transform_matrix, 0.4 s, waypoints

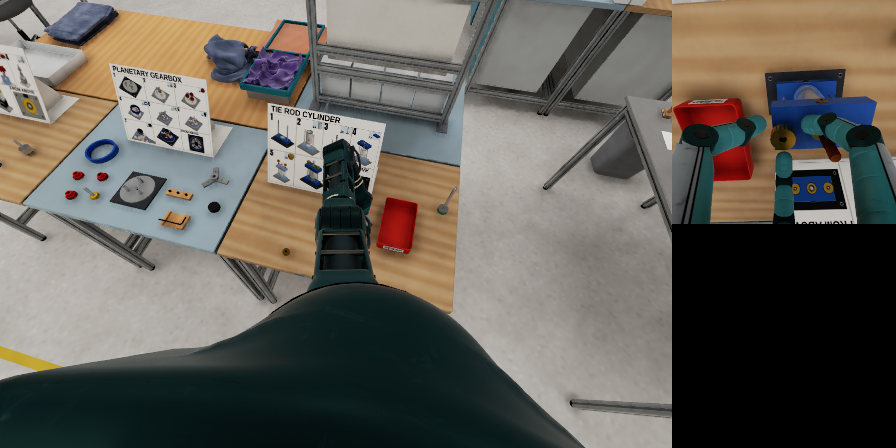R 547 58 958, 0 0 -100, 58 82 0, 41, tips 0 -29 152, 25 14 152, -25 14 152. Base. Camera 95 14 1720, 48 11 -87, 21 -98 0
matrix: -0.817 0.577 0.001 0.547 0.577 0.817 -0.004 0.058 -0.003 -0.003 -1.000 0.958; gripper: 0.041; thumb: 0.000 -0.029 0.152; index: 0.025 0.014 0.152; middle: -0.025 0.014 0.152
base: 0.000 0.000 0.000

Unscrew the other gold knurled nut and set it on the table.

matrix: -0.792 0.611 0.000 0.546 0.611 0.792 -0.005 0.057 -0.003 -0.004 -1.000 0.958; gripper: 0.042; index: 0.024 0.014 0.152
